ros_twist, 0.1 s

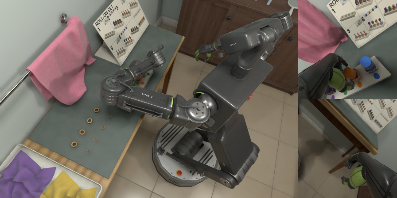R 317 -382 716, 0 0 -100, 87 49 0, 33, tips 15 23 124, 23 71 125, 6 71 125, -10 41 66, -21 39 60. L 439 119 893, -1 -1 -100, -93 -37 1, 35, tips 15 -12 124, 15 -81 125, 7 -43 74, -10 -40 66, -22 -39 59. Base. Camera -45 611 1836, 31 -39 -87, -71 -70 6

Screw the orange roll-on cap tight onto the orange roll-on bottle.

right_twist: {linear: {x: 0.000, y: 0.000, z: 0.000}, angular: {x: 0.00, y: 0.00, z: 0.00}}
right_gripper: {position: 0.033}
right_thumb: {thumb_x: 0.000, thumb_y: 0.000, thumb_z: 0.000}
right_index: {index_x: 0.000, index_y: 0.000, index_z: 0.000}
right_middle: {middle_x: 0.000, middle_y: 0.000, middle_z: 0.000}
right_ring: {ring_x: 0.000, ring_y: 0.000, ring_z: 0.000}
right_little: {little_x: 0.000, little_y: 0.000, little_z: 0.000}
left_twist: {linear: {x: 0.003, y: -0.004, z: -0.004}, angular: {x: -0.02, y: 0.01, z: 1.50}}
left_gripper: {position: 0.035}
left_thumb: {thumb_x: 0.000, thumb_y: 0.000, thumb_z: 0.000}
left_index: {index_x: 0.000, index_y: 0.000, index_z: 0.000}
left_middle: {middle_x: 0.000, middle_y: 0.000, middle_z: 0.000}
left_ring: {ring_x: 0.000, ring_y: 0.000, ring_z: 0.000}
left_little: {little_x: 0.000, little_y: 0.000, little_z: 0.000}
cmd_vel: {linear: {x: 0.000, y: 0.000}, angular: {z: 0.00}}
